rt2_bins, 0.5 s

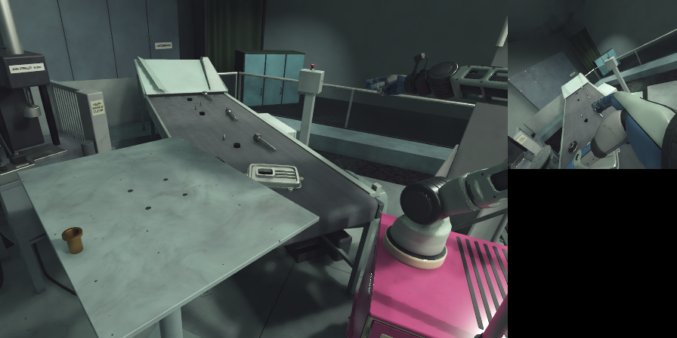R 518 -215 1117, 93 20 -29, 19 -98 -7, 81, tips 13 -11 103, 20 89 104, 5 90 105, -9 34 56, -18 32 50. Camera 461 895 1304, 34 -83 -45, -91 -41 6

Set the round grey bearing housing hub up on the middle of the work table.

0 211 112 78 125 141 115 0 128 128 128 128 128 128 128 128 128 128 128 128 128 128 128
